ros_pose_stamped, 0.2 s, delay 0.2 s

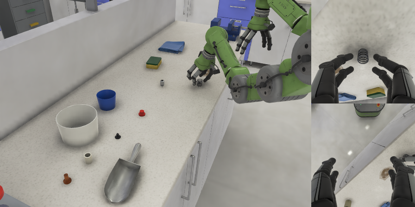R 667 -105 174, 0 0 -100, 0 100 0, 126, tips 18 -74 147, 18 74 147, -18 74 147, -18 -74 147. L 717 142 30, 34 7 -94, -19 98 0, 47, tips 18 32 147, 18 -31 147, -18 -32 146, -18 31 146. Camera -265 704 630, 78 -28 -56, -33 -94 1
right_pose: {position: {x: 0.6667, y: -0.1049, z: 0.1745}, orientation: {x: 0.000, y: -1.000, z: 0.000, w: 0.001}}
right_gripper: {position: 0.1261}
right_thumb: {thumb_x: 0.0184, thumb_y: -0.0738, thumb_z: 0.1467}
right_index: {index_x: 0.0184, index_y: 0.0737, index_z: 0.1467}
right_middle: {middle_x: -0.0184, middle_y: 0.0737, middle_z: 0.1467}
right_ring: {ring_x: -0.0184, ring_y: -0.0737, ring_z: 0.1467}
left_pose: {position: {x: 0.7166, y: 0.1417, z: 0.0296}, orientation: {x: -0.093, y: 0.980, z: 0.018, w: 0.173}}
left_gripper: {position: 0.0471}
left_thumb: {thumb_x: 0.0184, thumb_y: 0.0316, thumb_z: 0.1467}
left_index: {index_x: 0.0184, index_y: -0.0315, index_z: 0.1466}
left_middle: {middle_x: -0.0184, middle_y: -0.0315, middle_z: 0.1463}
left_ring: {ring_x: -0.0184, ring_y: 0.0315, ring_z: 0.1463}

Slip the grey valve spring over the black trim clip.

right_pose: {position: {x: 0.6666, y: -0.1049, z: 0.1744}, orientation: {x: 0.000, y: -1.000, z: 0.000, w: 0.000}}
left_pose: {position: {x: 0.7166, y: 0.1416, z: 0.0301}, orientation: {x: -0.092, y: 0.980, z: 0.018, w: 0.175}}
left_gripper: {position: 0.0249}
left_thumb: {thumb_x: 0.0184, thumb_y: 0.0190, thumb_z: 0.1467}
left_index: {index_x: 0.0184, index_y: -0.0191, index_z: 0.1466}
left_middle: {middle_x: -0.0184, middle_y: -0.0203, middle_z: 0.1463}
left_ring: {ring_x: -0.0184, ring_y: 0.0203, ring_z: 0.1463}
